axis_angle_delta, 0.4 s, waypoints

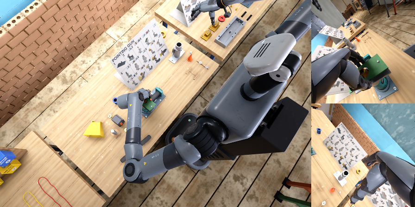R 430 -371 420, 0 -1 -100, 94 34 0, 96, tips 17 -13 122, 29 106 123, 6 107 125, -18 107 121. L 433 145 187, -2 -1 -100, 2 100 -1, 54, tips 17 -12 124, 27 -82 125, 6 -83 125, -14 -43 56. Base. Camera 152 380 1302, 19 -23 -96, -77 -64 0

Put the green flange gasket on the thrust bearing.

right position: 0.0 0.0 0.0; thumb: 0.0 0.0 0.0
left position: 0.0 0.0 -1.0; gripper: 3.9; thumb: 0.1 -1.0 0.0; index: 0.0 0.5 0.0; middle: 0.0 0.5 -0.1; ring: 0.0 0.0 0.0
base: 0.0 0.0 0.0
